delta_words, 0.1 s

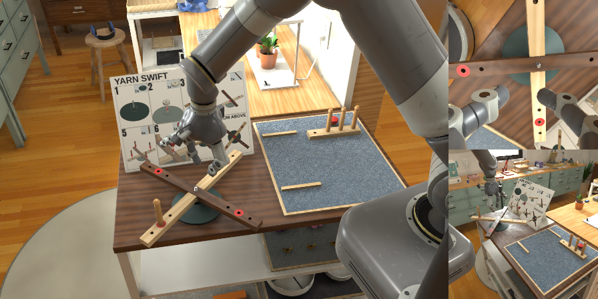R -76 704 799, -6 100 5, -73 -7 68, 32, tips 0 -29 176, 30 125 157, 0 27 178, -30 123 158. Base. Camera 885, -2 64 77, 100 4 0

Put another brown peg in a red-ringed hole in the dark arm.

R right 46 down 2 away 37 tipaway 0t500500500i500500500m500499500r500501499 B500500500
